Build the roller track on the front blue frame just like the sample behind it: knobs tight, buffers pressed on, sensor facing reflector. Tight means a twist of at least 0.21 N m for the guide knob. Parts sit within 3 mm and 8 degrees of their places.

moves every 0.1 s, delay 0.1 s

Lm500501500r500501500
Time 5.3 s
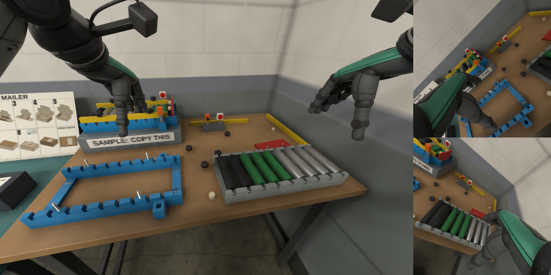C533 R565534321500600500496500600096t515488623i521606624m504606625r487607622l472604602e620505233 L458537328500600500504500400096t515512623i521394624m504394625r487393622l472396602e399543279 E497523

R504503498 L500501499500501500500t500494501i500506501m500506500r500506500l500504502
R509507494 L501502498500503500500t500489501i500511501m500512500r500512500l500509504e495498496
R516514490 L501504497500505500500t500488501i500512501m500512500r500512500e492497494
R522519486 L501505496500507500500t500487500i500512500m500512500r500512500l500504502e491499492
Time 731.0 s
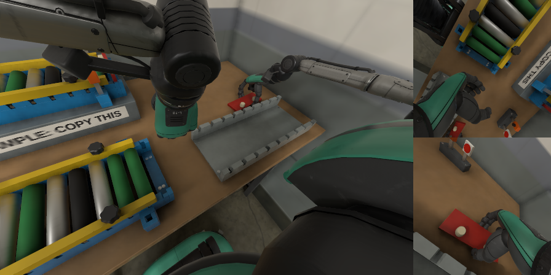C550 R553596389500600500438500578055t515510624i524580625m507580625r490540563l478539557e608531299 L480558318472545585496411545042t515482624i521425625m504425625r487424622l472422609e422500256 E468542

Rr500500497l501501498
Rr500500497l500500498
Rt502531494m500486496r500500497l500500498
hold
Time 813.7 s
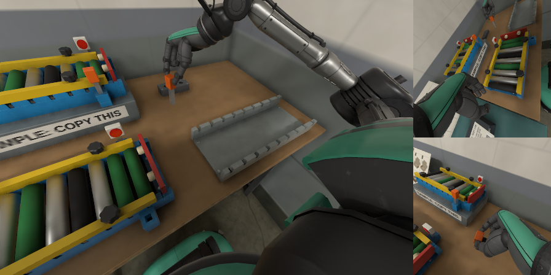C550 R480554346470591471430499571009t515529624i515562625m507545563r490542556l478542551e588540317 L384546232500600500477500403024t515473624i521434625m504434625r487433622l472431610e407536142 E468542

R502498483500483500500
R502499482500483500500
R503499481500483500500
R503498480499483500500
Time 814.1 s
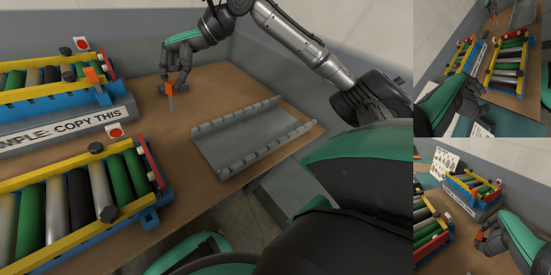C550 R482554338478591464414499551009t515529624i515562625m507545563r490542556l478542551e588541317 L384546232500600500477500403024t515473624i521434625m504434625r487433622l472431610e407536142 E468542

R504497479499483500500e498499501
R504499478500483500500e498499501
R504500477500484500500e497501501
R503501476499485499500e497502502
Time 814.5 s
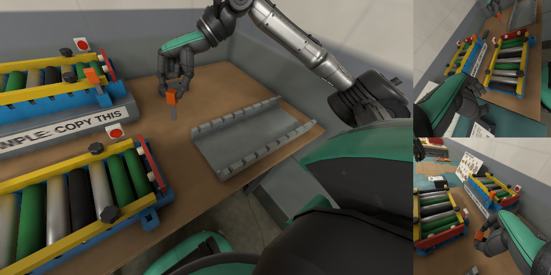C550 R483554329488591460404499527009t515529624i515562625m507545563r490542556l478542551e587541318 L384546232500600500477500403024t515473624i521434625m504434625r487433622l472431610e407536143 E468542

R504499476499485500500
R505499473500485500500
R506499469500486500500
R506499467500486500500
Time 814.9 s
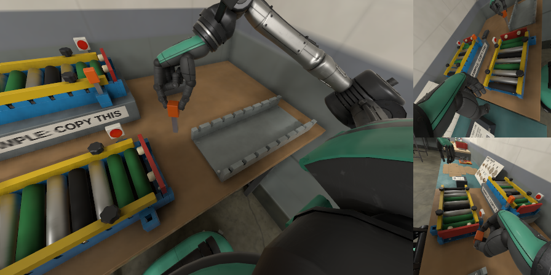C550 R486554317498591458400500505009t515529624i515562625m507545563r490542556l478542551e586542318 L384546232500600500477500403024t515473624i521434625m504434625r487433622l472431610e407536142 E468542

R506499468500486500500
R506500468499486499500
R506500467499486499500
R507500467499486500500
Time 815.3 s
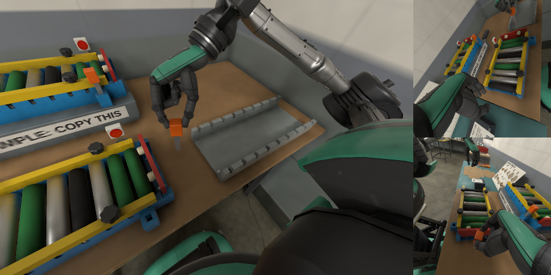C550 R489554303507590458401500484009t515529624i515562625m507545563r490542556l478542551e586543319 L384546232500600500477500403024t515473624i521434625m504434625r487433622l472431610e407536143 E468542

R507501468500485500500
R507500467500485500500
R505500467500486500500
R500502469499488500500e486503506
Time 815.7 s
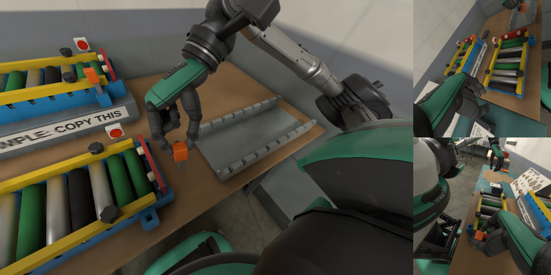C550 R492554288516591461407500462009t515529624i515562625m507545563r490542556l478542551e583544320 L384546232500600500477500403024t515473624i521434625m504434625r487433622l472431610e407536143 E468542

R493504472499490500500
R485506476500493500500
R478507479500496500500t502524492i504479492r500501500
R473509480500498500500
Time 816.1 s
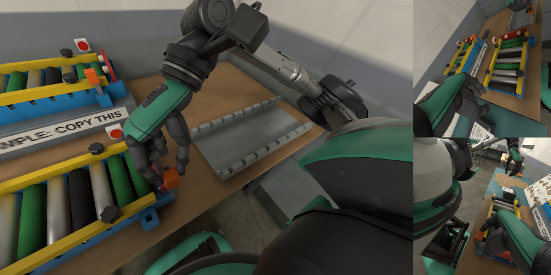C550 R488557277521590463413500450009t515529624i515562625m507545563r490542556l478542551e574547324 L384546232500600500477500403024t515473624i521434625m504434625r487433622l472431610e407536143 E468542

R472510480500498500500
R476510484
R483508490500499501500
R492505495
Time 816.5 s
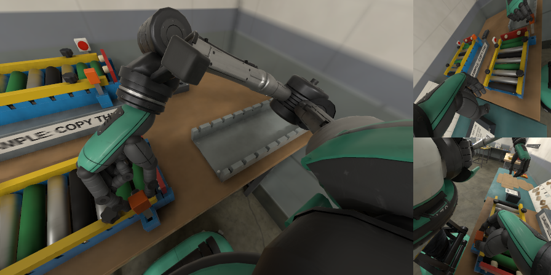C550 R477561269523590464415501448009t514530624i517562626m507545563r490543556l478542551e559551327 L384546232500600500477500403024t515473624i521434625m504434625r487433622l472431610e407536143 E468542

hold
hold
R500499501
hold
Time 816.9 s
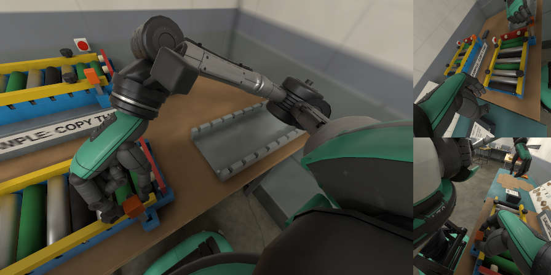C550 R476562269522590464415500447009t514530624i517562626m507545563r490543556l478542550e557552327 L384546232500600500477500403024t515473624i521434625m504434625r487433622l472431610e407536142 E468542

R499502500t504523492
R500504500
R500503500
hold
hold
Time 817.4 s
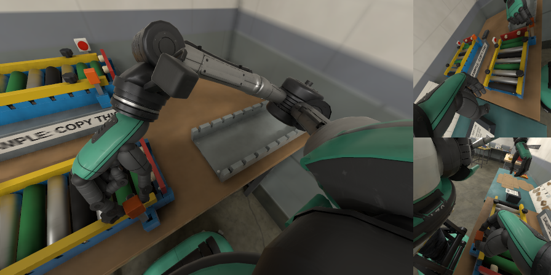C550 R476563269522590464415500447009t515529624i517562626m507545563r490543556l478542550e557552327 L384546232500600500477500403024t515473624i521434625m504434625r487433622l472431610e407536142 E468542

hold
Rt505524492
hold
hold
hold
